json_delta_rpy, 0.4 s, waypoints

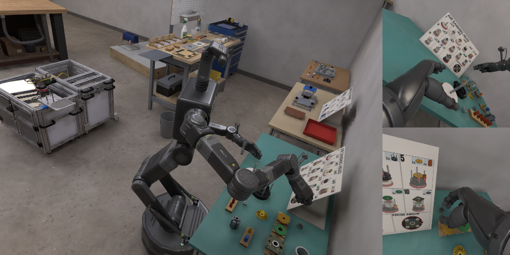R 589 -223 973, 24 24 -94, 70 -71 0, 26, tips 15 26 125, 24 68 125, 7 68 125, -10 40 66, -22 39 60. L 362 111 903, 19 -98 -9, -98 -19 0, 96, tips 15 12 123, 21 -106 124, 4 -106 125, -13 -107 122, -28 -104 102. Base. Camera 105 -1127 1840, -9 82 -56, 97 21 14

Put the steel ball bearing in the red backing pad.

{"right": {"position": {"x": 42.2, "y": -45.8, "z": -64.1}, "rotation": {"roll": 2.5, "pitch": -3.1, "yaw": -18.7}, "thumb": {"thumb_x": 0.0, "thumb_y": -0.3, "thumb_z": -0.8}, "index": {"index_x": 0.0, "index_y": 0.5, "index_z": 0.0}, "middle": {"middle_x": 0.0, "middle_y": -0.2, "middle_z": -0.1}, "ring": {"ring_x": 0.0, "ring_y": -0.3, "ring_z": -0.6}, "little": {"little_x": 0.2, "little_y": 0.0, "little_z": 0.1}}, "left": {"position": {"x": 0.5, "y": 0.2, "z": -0.3}, "rotation": {"roll": -0.1, "pitch": 0.0, "yaw": 0.0}}, "base": {"forward": 0.1, "left": 0.0, "turn_left": 0.0}}
